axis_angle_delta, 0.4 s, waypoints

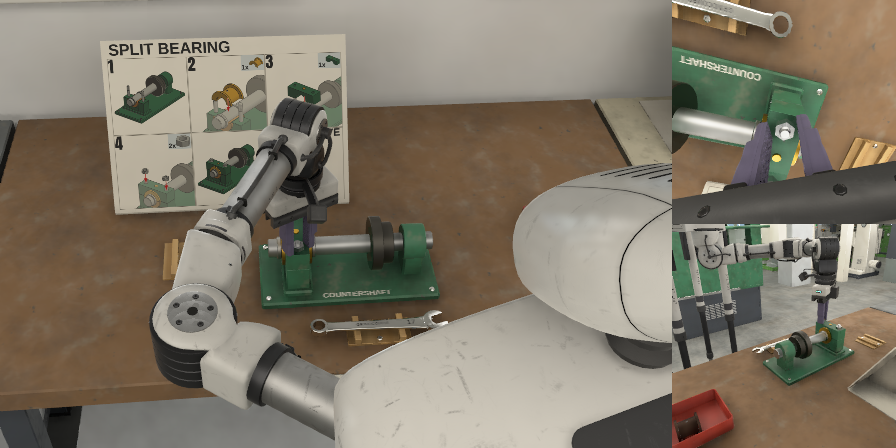R 793 11 996, 0 0 -100, -17 98 0, 26. Camera -80 343 1908, 67 -30 -68, -39 -92 3

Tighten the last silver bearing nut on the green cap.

position: 0.0 0.0 0.0; rotation: 0.00 0.00 1.00 52.1
